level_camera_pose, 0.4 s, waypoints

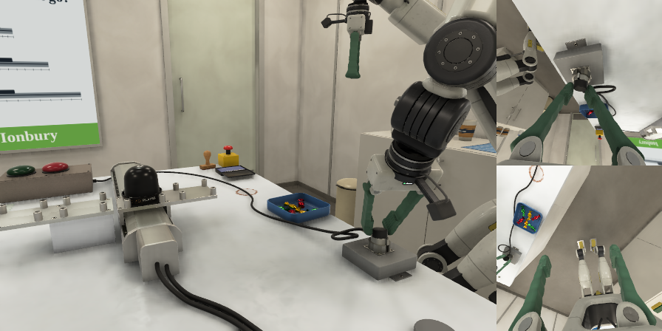R 323 -31 1040, 0 100 0, 36 0 93, 124. L 244 257 574, -1 87 50, -100 0 -2, 24. Camera 330, 0 24 97, 100 1 0
R581492510500600500536500593124 L561564393499587550400500498024

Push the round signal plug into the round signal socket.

L561565393499587550400500498012
